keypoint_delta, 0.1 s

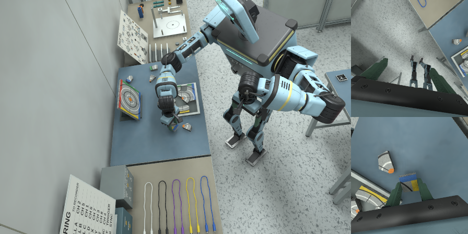R -203 1245 842, 0 100 0, -56 0 -83, 40. L 159 986 685, 0 100 1, -65 0 76, 110. Base. Camera 2158, -12 80 58, 99 15 0

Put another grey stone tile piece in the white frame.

R530486535487500495514500502 L500500500 B500500500
